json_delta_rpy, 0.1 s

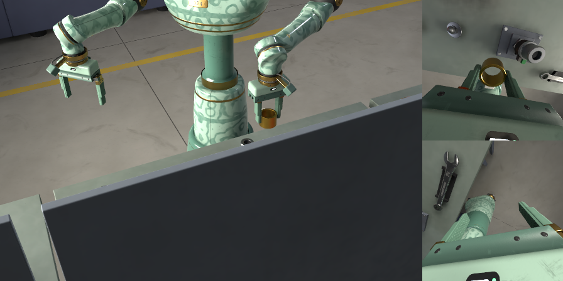R 379 -276 1091, 0 0 -100, 0 -100 0, 110. L 215 240 1034, 0 0 -100, 70 -72 0, 51. Base. Camera 1418 590 1927, -72 -32 -62, -38 92 -4

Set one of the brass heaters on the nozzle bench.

{"left": {"position": {"x": -17.1, "y": 5.4, "z": -13.8}, "grip": 0.36}}
